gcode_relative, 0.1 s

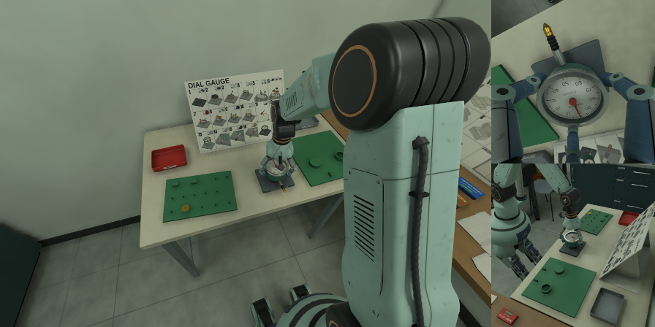R 457 -58 70, 0 0 -100, 78 62 0, 84, tips 0 -51 147, 43 24 147, -43 24 147. Base. Head -17 50. Camera 48 188 649, 62 -19 -77, -29 -96 0

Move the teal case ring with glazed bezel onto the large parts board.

G91 G1 X0.0 Y0.0 Z0.0 A0.0 B0.0 C0.0 S64.9
M100 (thumb) 0.0 11.7 -3.0
M100 (index) -14.1 -8.3 -6.1
M100 (middle) 14.1 -8.7 -6.1
